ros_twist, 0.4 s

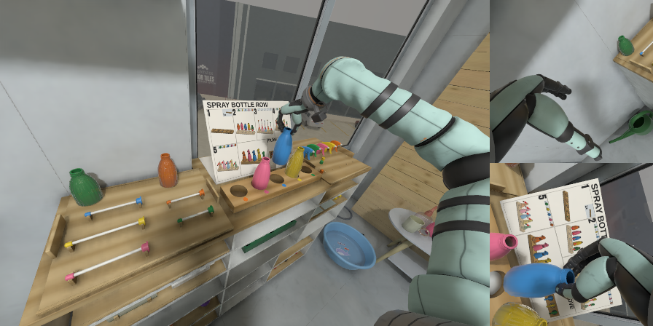R 570 -441 236, 14 -35 -93, 93 38 0, 19, tips 12 23 104, 17 55 105, 3 54 105. L 411 372 336, 0 0 -100, -100 0 0, 81, tips 13 10 103, 18 -89 104, 3 -90 105. Base. Head -31 19. Camera 225 -49 415, 68 -49 -55, -50 -85 15

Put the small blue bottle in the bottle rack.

right_twist: {linear: {x: -0.018, y: -0.036, z: -0.139}, angular: {x: 0.01, y: 0.01, z: -0.21}}
right_gripper: {position: 0.005}
right_thumb: {thumb_x: 0.000, thumb_y: 0.000, thumb_z: 0.000}
right_index: {index_x: 0.000, index_y: 0.000, index_z: 0.000}
right_middle: {middle_x: 0.000, middle_y: 0.000, middle_z: 0.000}
left_twist: {linear: {x: 0.000, y: 0.000, z: 0.000}, angular: {x: 0.00, y: 0.00, z: 0.00}}
left_gripper: {position: 0.081}
left_thumb: {thumb_x: 0.000, thumb_y: 0.000, thumb_z: 0.000}
left_index: {index_x: 0.000, index_y: 0.000, index_z: 0.000}
left_middle: {middle_x: 0.000, middle_y: 0.000, middle_z: 0.000}
cmd_vel: {linear: {x: 0.000, y: 0.000}, angular: {z: 0.000}}
head: {pan: 0.00, tilt: 0.00}
